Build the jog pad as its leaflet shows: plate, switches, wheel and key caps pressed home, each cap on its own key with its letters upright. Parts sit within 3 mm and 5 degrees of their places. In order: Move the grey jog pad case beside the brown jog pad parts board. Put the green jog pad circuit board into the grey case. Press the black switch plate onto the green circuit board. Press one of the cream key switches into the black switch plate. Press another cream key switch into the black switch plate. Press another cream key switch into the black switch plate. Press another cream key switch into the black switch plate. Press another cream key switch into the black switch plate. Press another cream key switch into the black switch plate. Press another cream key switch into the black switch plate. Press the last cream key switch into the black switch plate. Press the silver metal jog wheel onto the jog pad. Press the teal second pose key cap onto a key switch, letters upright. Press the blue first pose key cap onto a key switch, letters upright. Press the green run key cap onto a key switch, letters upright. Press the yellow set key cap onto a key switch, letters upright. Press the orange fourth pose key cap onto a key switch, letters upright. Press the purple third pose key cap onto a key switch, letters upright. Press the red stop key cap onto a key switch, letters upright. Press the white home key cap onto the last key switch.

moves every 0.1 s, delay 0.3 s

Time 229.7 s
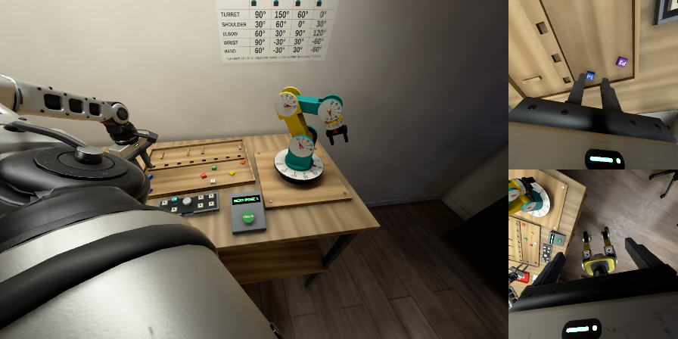C543 R573490288500600500571500430110e560466224 L402608364500600500471500404028e399515303 E545543

hold
L500506500
L500511500
L500514500
L500515500
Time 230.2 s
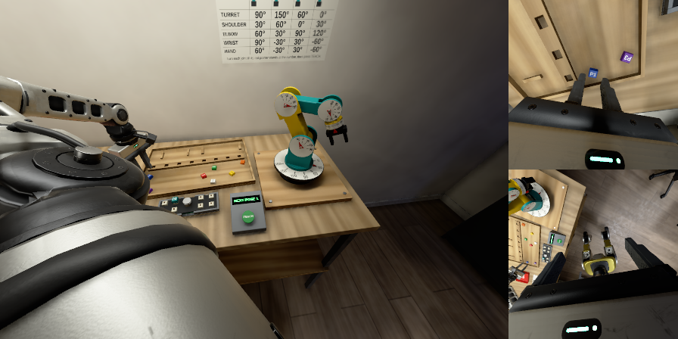C543 R573490288500600500571500430110e560466224 L402609365500600500470500405028e400516304 E545543

L500513500
L501510500
L500506501
L500504500
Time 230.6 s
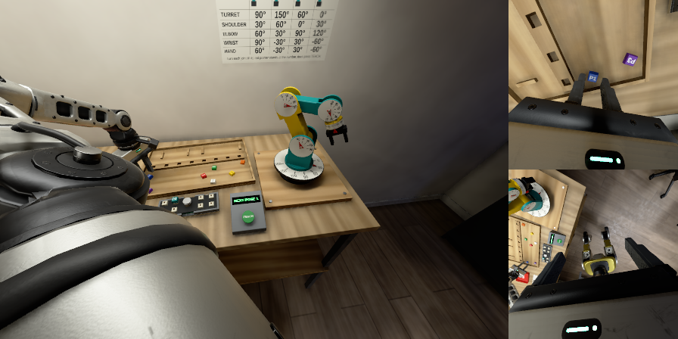C543 R573490288500600500571500430110e560466224 L401614365500600500470500405028e400518306 E545543

L500502500
hold
hold
L500500500500500500481
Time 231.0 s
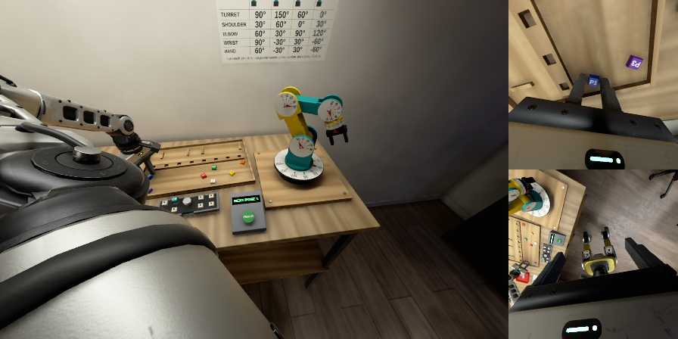C543 R573490288500600500571500430110e560466224 L402618365500600500470500405028e401519307 E545543

hold
hold
hold
hold
hold
